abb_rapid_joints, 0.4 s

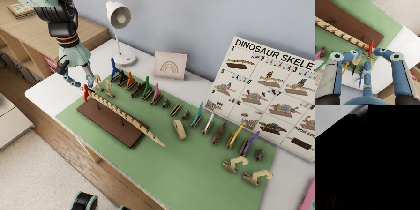R joints -16 23 103 -5 46 -52, 436 130 163, -4 -2 -100, 32 95 -3, 34, tips 0 -24 146, 22 13 147, -22 13 146. Torso joints 168. Base. Camera 69 -253 600, 60 18 -78, 29 -96 0
MoveAbsJ [-16.2,23.1,103.0,-4.9,46.2,-51.6], vmax, fine, tool0;
g_MoveTo 33.7;
Set_thumb [0.0,-24.3,146.3];
Set_index [21.7,12.6,146.6];
Set_middle [-21.7,12.6,146.3];
Set_torso [167.9];
Set_base [0.0,0.0,0.0];

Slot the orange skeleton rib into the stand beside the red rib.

MoveAbsJ [-9.7,28.6,90.9,-3.0,51.3,-59.7], vmax, fine, tool0;
g_MoveTo 33.5;
Set_index [21.3,12.6,146.6];
Set_middle [-22.1,13.1,146.8];
Set_base [0.0,-0.1,0.0];
